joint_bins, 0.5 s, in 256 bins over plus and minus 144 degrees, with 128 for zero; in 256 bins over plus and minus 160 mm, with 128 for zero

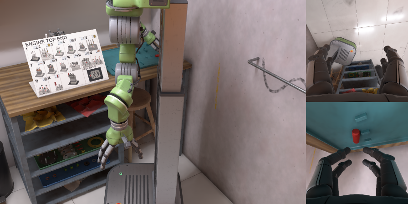R joints 93 -7 63 31 -15 -95 21, -112 -672 865, -68 -13 -72, 18 -98 0, 29, tips 19 -23 147, 18 22 146, -18 22 147, -18 -22 147. L joints 87 -60 90 78 127 139 -118, 95 468 925, 0 0 -100, 93 37 0, 126, tips 18 74 147, 18 -74 147, -18 -74 147, -18 74 147. Torso joints 740. Base. Camera 22 1412 1782, -4 -84 -54, -100 3 2

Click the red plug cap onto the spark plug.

128 128 128 128 128 128 128 59 128 128 128 128 128 128 128 128 128 128 128 128 128 128 128 128 128 128 128 255 128 128 128 128 128 128 128 128 128 128 128 128 128 128 128 128
